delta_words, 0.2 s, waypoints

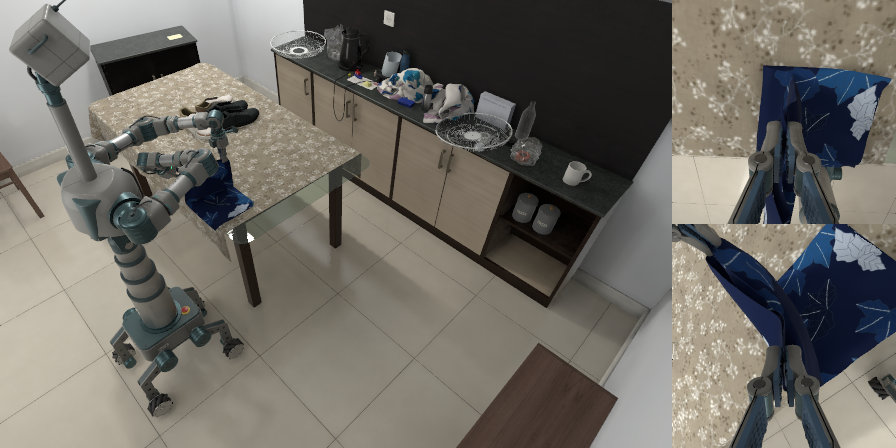R -683 1277 1568, 49 74 47, 14 46 -88, 2. L -540 1281 1706, -1 100 2, 70 3 -72, 2. Base. Camera 2235, 0 71 70, 100 0 0

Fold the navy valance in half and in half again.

R left 30 down 10 away 31 tipnear 2 ccw 5 tipright 3 close 1 L left 30 down 10 away 31 tipnear 1 close 2
